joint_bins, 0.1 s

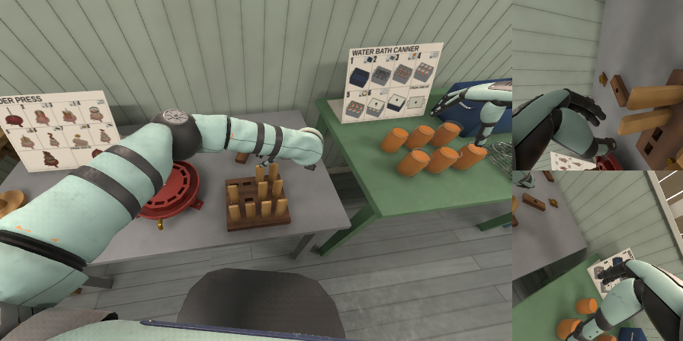R joints 93 109 -79 120 109 -64 27, 443 -389 386, 8 -19 -98, 93 37 0, 81, tips 13 -10 103, 18 89 104, 3 90 105. L joints 89 10 -91 71 99 -132 128, 505 19 169, -12 58 -81, -98 -20 0, 28, tips 13 -19 104, 20 -59 105, 6 -60 105. Torso joints 286. Base. Camera 113 3 645, 59 5 -81, 7 -100 -1

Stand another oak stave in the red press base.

128 128 128 128 128 128 128 255 128 128 128 128 128 128 128 128 128 127 127 127 127 126 129 127 89 128 128 128 128 128 128 128 128 128 128 128 128 128
